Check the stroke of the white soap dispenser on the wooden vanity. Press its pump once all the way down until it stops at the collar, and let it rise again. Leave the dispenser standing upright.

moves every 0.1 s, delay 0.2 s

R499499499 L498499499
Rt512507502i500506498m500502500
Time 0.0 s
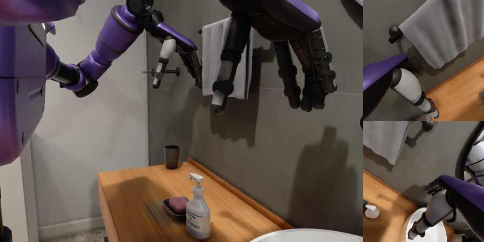C510 R541516390500600500592500538168t526482716i537682718m507683719r478684713l451681680e570470279 L498511530500600500408500462168t526518716i537318718m507317719r478316713l451319680e381509567

Rt564546501i503526488m500516498r499507498l499501499 L499499500
Rt600598476i506549471m500540492r498521493l495508495
Rt585640441i509558458m501559479r494551474l489518487
Rt514646419i507540467m501561465r493550471l482532473
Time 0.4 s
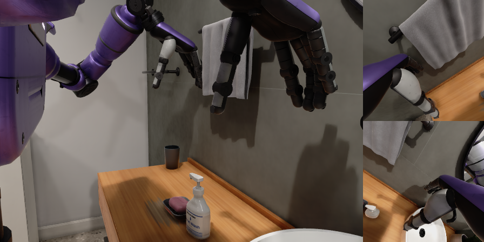C510 R541516390500600500593500538150t595528716i540706708m507703717r477693710l450680681e570470279 L498511530500600500408500462168t526518716i537318718m507317719r478316713l451319680e381509567

Rt467602439m501533477r494540470l484528474
Rt467544474i501508491m500517485r497516486l490516483 L498499499
Rt485509497i498504496m500504497
Rt498485513i488465526m498467521r501480516l499499500
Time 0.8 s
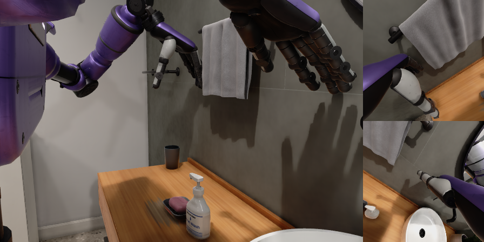C510 R541516390500600500593500538048t605677632i546742681m508761686r470749675l432710656e570470279 L498511530500600500408500462168t526518716i537318718m507317719r478316713l451319680e381509567

Rt488462522i484404546m499372531r504411536l504461521
Rt470439518i488361534m502326471r510342496l518391512
Rt448426499i497388507m505366420r511354426l526369460
Rt453441490i502440494m504447423r508422414l520412426
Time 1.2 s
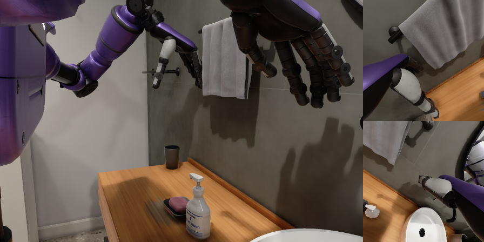C510 R540516390499600499592501538000t587640655i529647725m507629709r475647709l440655683e570470279 L498511530500600500408500462168t526518716i537318718m507317719r478316713l451319680e381509567

Rt471467490i501482496r503484451l513474440
Rt487488492i501492498m500499491r501498488l505499477
Rt495497494i500495498m500500497r500501492l502501493
R494504504501499499500i500495499e500501497
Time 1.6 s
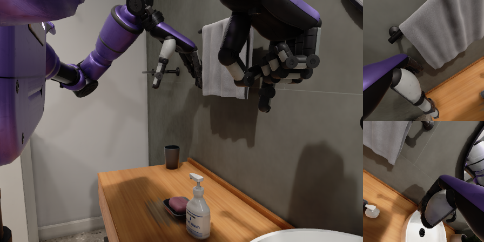C510 R541516390500600500592500538000t541580646i530588719m511576631r483569622l461567608e570470279 L498511530500600500408500462168t526518716i537318718m507317719r478316713l451319680e381509567

R487511509502498497500t498499497r500501496l500500498e499494502
R480519516503497495500t498500497e498483507
R474525523504495494500t498500498e496472513
R472528526504494494500i500499500e493466521
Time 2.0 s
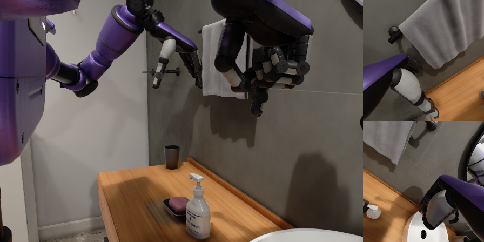C510 R535523396505600503591494541000t538577641i530584718m511576630r483570616l461568604e570465281 L498511530499600500408500462168t526518716i537318718m507317719r478316713l451319680e381509567

R472529526504494494500e494478528
R472530525505494494500i500500501
R473531526505494494500
R473531528505494494500e495509539
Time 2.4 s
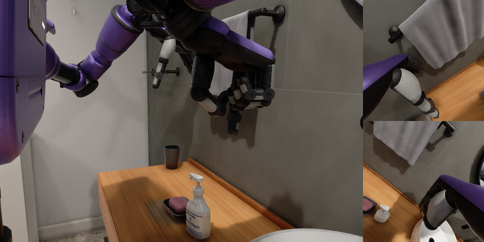C510 R524537408515598508586483549000t537578641i530583718m511576630r483570616l461568604e567454298 L498511530499600500408500462168t526518716i537318718m507317719r478316713l451319680e381509567

R474531529505494494500e491499539
R477528527504494494500
R481524523504495495500
R486519518503496497500
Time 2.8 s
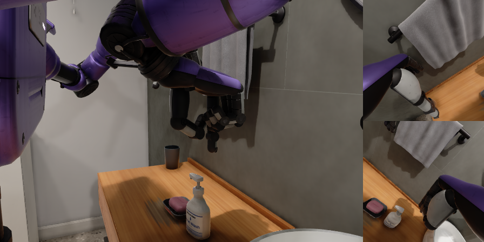C510 R516548419523596515580472554000t537578641i530584718m511576630r483570616l461568604e562455320 L497511531499600500408500462168t526518716i537318718m507317719r478316713l451319680e381509567

R490514514503497499500
R493508508502498500500
R496503502501499500500
R498499500
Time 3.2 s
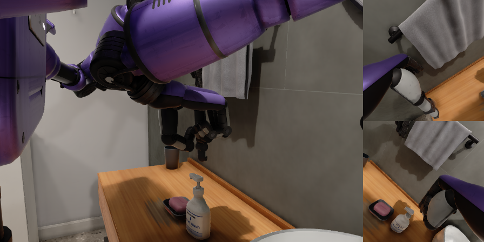C510 R512555426527595519576468556000t537578641i530584718m511576630r483570616l461568604e559460329 L498511530499600500408500462168t526518716i537318718m507317719r478316713l451319680e381509567

hold
hold
hold
hold
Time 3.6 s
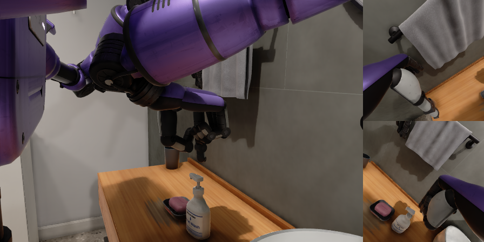C510 R512555426526595519576467556000t537578641i530584718m511576630r483570616l461568604e559460329 L498511530500600500408500462168t526518716i537318718m507317719r478316713l451319680e381509567

R498499500
hold
R498499499
hold
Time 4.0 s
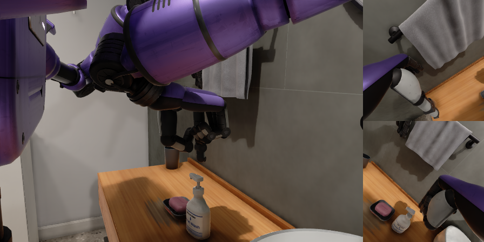C510 R512555426526595519576468556000t537578641i530584718m511576630r483570616l461568604e559460329 L498511530500600500408500462168t526518716i537318718m507317719r478316713l451319680e381509567

hold
R497507503
R496515505
R497523504
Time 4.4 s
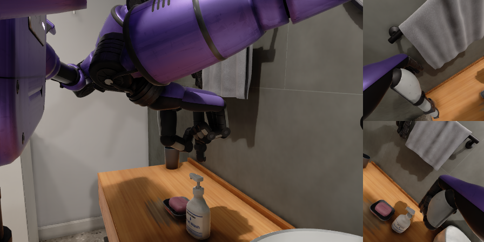C510 R512557427526595519576468556000t537578641i530584718m511576630r483570616l461568604e559461330 L498511530500600500408500462168t526518716i537318718m507317719r478316713l451319680e381509567

R498525502
R498521500
R497515499
R497511499
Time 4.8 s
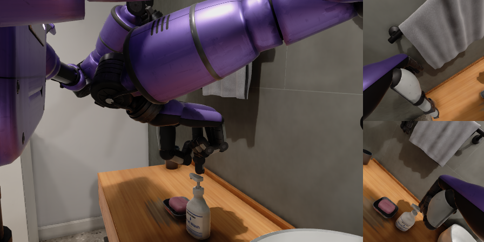C510 R511566428526595519576467556000t537578641i530584718m511576630r483570616l461568604e558467334 L498511530499600500408500462168t526518716i537318718m507317719r478316713l451319680e381509567

R498512499i500499500
R498513499
R498514499
R498515499i500499500
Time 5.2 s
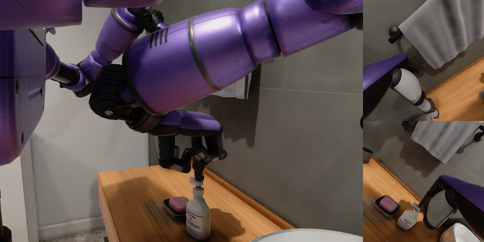C510 R511570428527594520576466556000t537577641i530584718m511576630r483570616l461568604e558470335 L498511530500600500408500462168t526518716i537318718m507317719r478316713l451319680e381509567

R498516499
R498516499
hold
R498516499
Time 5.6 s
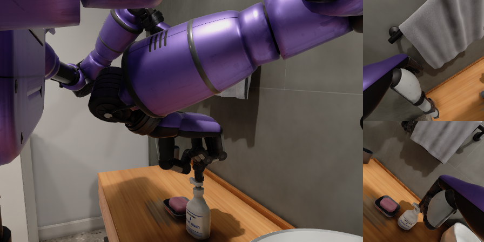C510 R511570428527594521576466555000t537577641i530585718m511576630r483570616l461568604e558470335 L498511530500600500408500462168t526518716i537318718m507317719r478316713l451319680e381509567

Ri500497499
hold
R498512499
R498506499i501496499
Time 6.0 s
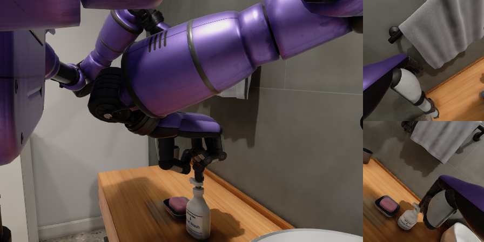C510 R511570428527594521576466555000t537578641i530585718m511576630r483570616l461568604e558470335 L498511530500600500408500462168t526518716i537318718m507317719r478316713l451319680e381509567

R499499499
R499493499
R498487499
R498484499e505494487
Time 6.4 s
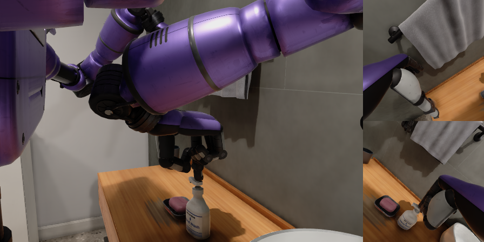C510 R511567427526594520576467556000t537577640i531582717m511576630r483570616l461568604e558468334 L498511530500600500408500462168t526518716i537318718m507317719r478316713l451319680e381509567

R497479499
R496473498i499502501
R489468493i499503501
R481466487
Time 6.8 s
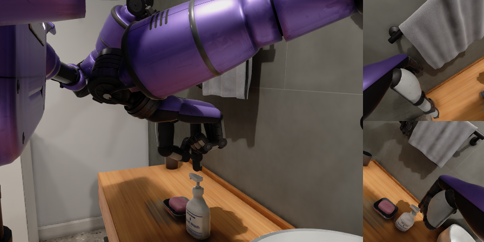C510 R510558427526595519576467556000t537577640i531581717m511576630r483570616l461568604e558463332 L498511530500600500408500462168t526518716i537318718m507317719r478316713l451319680e381509567

R477471484e497476497
R476479484e489462503
R479487487e484456505
R483492489e485461502
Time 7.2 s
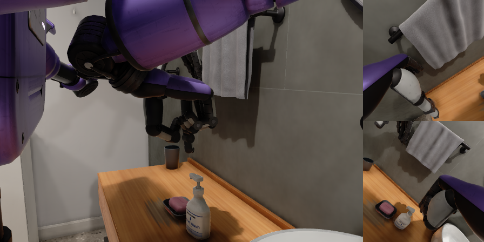C510 R501546421526594521576467556000t537578640i530584718m511576630r483570616l461568604e554450335 L498511530499600500408500462168t526518716i537318718m507317719r478316713l451319680e381509567

R489495492e492475496
Re500490491
hold
hold
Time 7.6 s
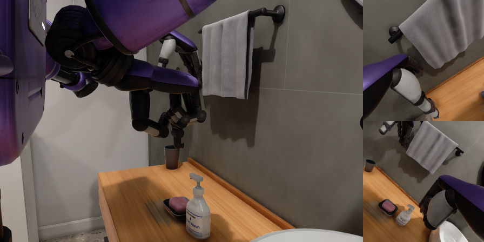C510 R497543417527594521576466556000t537578640i530584718m511576630r483570616l461568604e548438339 L498511530499600500408500462168t526518716i537318718m507317719r478316713l451319680e381509567

hold
hold
hold
hold
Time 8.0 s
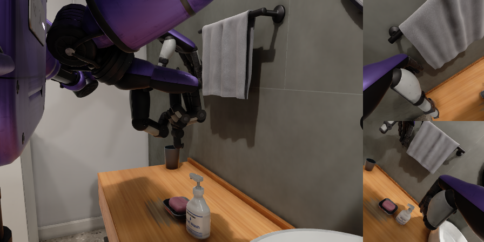C510 R497544417526595519576467556000t537578640i530584718m511576630r483570616l461568604e548438339 L498511530500600500408500462168t526518716i537318718m507317719r478316713l451319680e381509567

hold
hold
hold
hold
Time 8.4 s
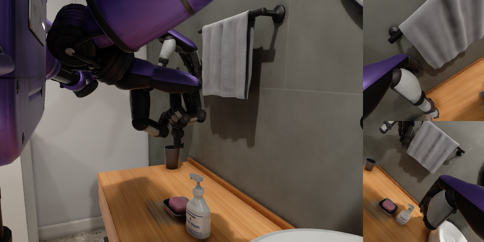C510 R497544417526595519576467556000t537578640i530584718m511576630r483570616l461568604e548438339 L498511530500600500408500462168t526518716i537318718m507317719r478316713l451319680e381509567

hold
hold
hold
hold
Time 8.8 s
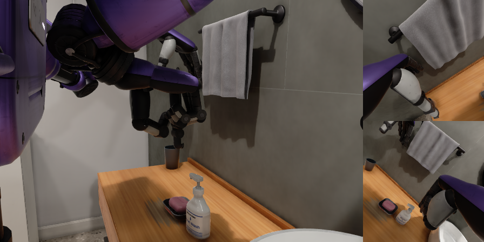C510 R497544417526595519576467556000t537578640i530584718m511576630r483570616l461568604e548438339 L498511530500600500408500462168t526518716i537318718m507317719r478316713l451319680e381509567

hold
hold
hold
hold
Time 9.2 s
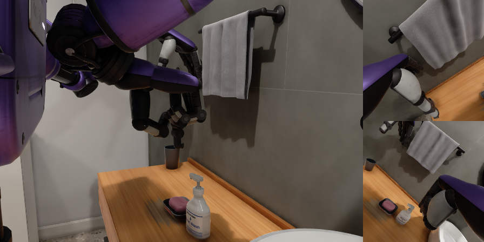C510 R497544417526595519576467556000t537578640i530584718m511576630r483570616l461568604e548438339 L498511530500600500408500462168t526518716i537318718m507317719r478316713l451319680e381509567

done
